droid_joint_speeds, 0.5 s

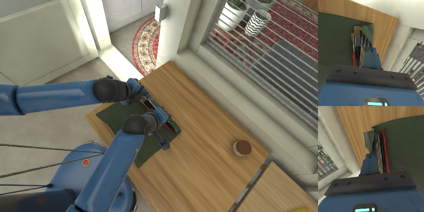R joints -26 -5 90 -23 -48 -54, 518 -74 76, 68 1 -73, -73 0 -68, 2. L joints -26 -5 90 -23 -48 -54, 517 75 77, 68 -1 -73, 73 0 68, 2. Torso joints 785. Base. Camera 293 -200 679, 35 27 -90, 76 -65 9

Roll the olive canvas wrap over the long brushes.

[-0.06, -0.09, 0.00, -0.16, 0.13, 0.18, 1.00, -0.07, -0.08, -0.01, -0.18, 0.13, 0.20, 1.00, 0.000, 0.000, 0.000, 0.000]
